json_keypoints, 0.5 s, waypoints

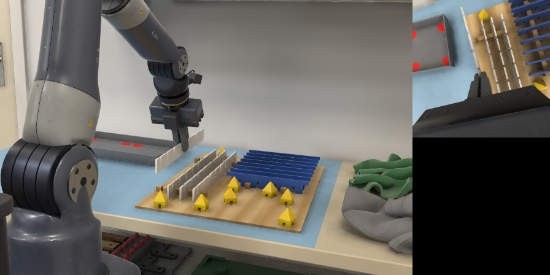R 514 -31 881, 42 1 -91, 3 -100 0, 3. Base. Camera -534 -448 1171, 92 31 -23, 33 -94 2
{"arm": {"points": [463.7, -32.3, 989.9, 513.8, -19.1, 881.1, 514.6, -42.2, 881.1]}, "base": [0.0, 0.0, 0.000]}

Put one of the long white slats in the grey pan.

{"arm": {"points": [559.0, 34.7, 989.1, 594.0, 72.5, 880.3, 605.7, 56.3, 880.3]}, "base": [-0.1, 0.1, 0.000]}
